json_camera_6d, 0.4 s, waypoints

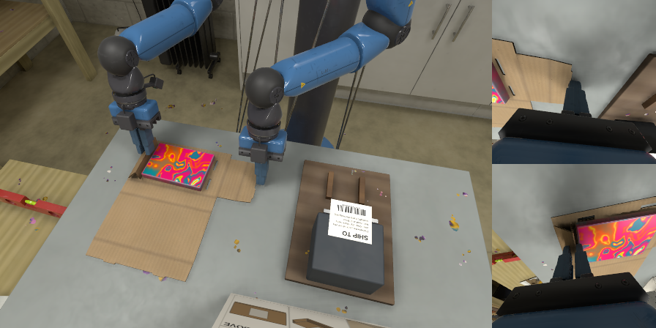R -246 -40 731, 3 78 63, 97 14 -21, 11. L 36 31 701, 0 78 63, 97 16 -20, 0. Base. Camera 1385, -3 -58 -81
{"right": {"position": [-0.246, -0.040, 0.731], "rotation": [0.245, -0.617, 0.748, 0.969, 0.135, -0.206], "gripper": 0.011}, "left": {"position": [0.036, 0.031, 0.701], "rotation": [0.257, -0.610, 0.750, 0.966, 0.161, -0.201], "gripper": 0.000}, "base": [0.000, 0.000, 0.000]}

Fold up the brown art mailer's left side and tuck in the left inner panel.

{"right": {"position": [-0.244, -0.031, 0.741], "rotation": [0.249, -0.616, 0.747, 0.968, 0.127, -0.218], "gripper": 0.008}, "left": {"position": [0.026, 0.025, 0.692], "rotation": [0.254, -0.611, 0.750, 0.967, 0.174, -0.186], "gripper": 0.000}, "base": [0.000, 0.000, 0.000]}
